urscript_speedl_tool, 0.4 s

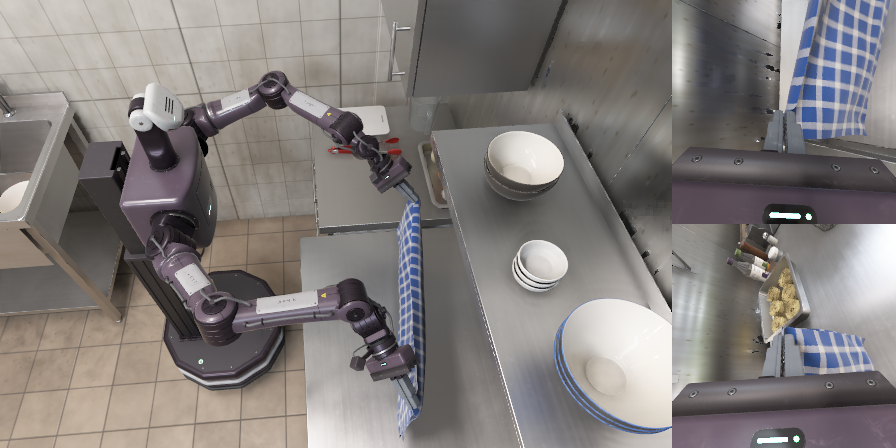R 153 1069 288, 47 47 -75, -65 75 7, 2. L 212 1070 871, 69 62 -38, -66 75 0, 2. Camera 2172, -1 81 59, 100 2 0

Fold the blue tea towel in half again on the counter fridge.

speedl(in_tool([0.015, -0.026, 0.043, -0.04, 0.19, 0.19]), a=5) # right
rq_move(255) # right
speedl(in_tool([-0.001, -0.115, 0.143, 0.32, 0.18, 0.35]), a=5) # left
rq_move(242) # left
